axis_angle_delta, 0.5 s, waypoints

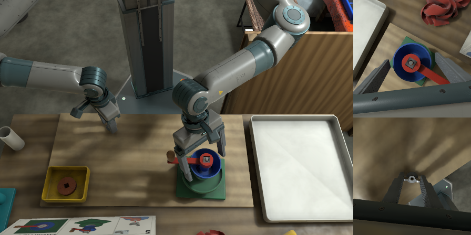R 421 -303 33, 0 0 -100, -92 -38 0, 41. L 707 -64 150, 34 11 -93, 29 -96 0, 116. Base. Camera 953 -262 958, -45 19 -87, 34 94 2

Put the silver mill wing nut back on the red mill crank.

right position: 2.5 2.1 6.7; rotation: 0.02 -0.01 1.00 8.7; gripper: 3.0
left position: -2.4 -0.6 7.4; rotation: -0.07 -0.31 -0.95 0.3
base: 0.0 0.0 0.0
